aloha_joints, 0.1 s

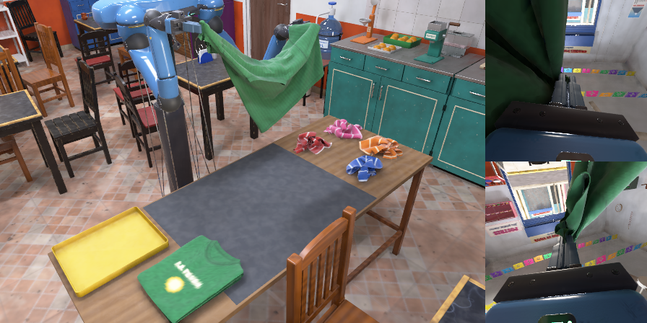R joints 8 58 135 25 -103 3, 583 -196 1658, 96 28 -2, -28 96 -4, 5. L joints 18 37 121 27 -55 -22, 680 318 1577, 96 -9 25, 4 98 19, 7. Torso joints 845. Base. Camera 1698 -931 1981, -64 52 -56, 65 76 -3
[0.307, 0.646, 2.103, 0.475, -0.956, -0.379, 0.07, 0.145, 1.005, 2.362, 0.438, -1.799, 0.057, 0.05, 0.845, 0.000, 0.000, 0.000]

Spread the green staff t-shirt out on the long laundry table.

[0.354, 0.673, 2.182, 0.545, -1.103, -0.450, 0.07, 0.190, 0.961, 2.389, 0.483, -1.783, 0.065, 0.04, 0.845, 0.000, 0.000, 0.000]
